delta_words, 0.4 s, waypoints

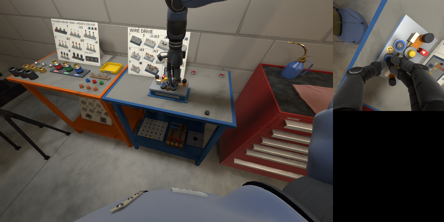R 39 411 557, 0 100 0, -25 0 97, 8, tips 0 -16 176, 15 15 179, -15 14 177. Base. Camera 535, 0 77 63, 100 0 0

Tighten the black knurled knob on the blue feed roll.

R right 1 up 2 away 1 ccw 36 open 2t500500500i500500499m500502501 B500500500
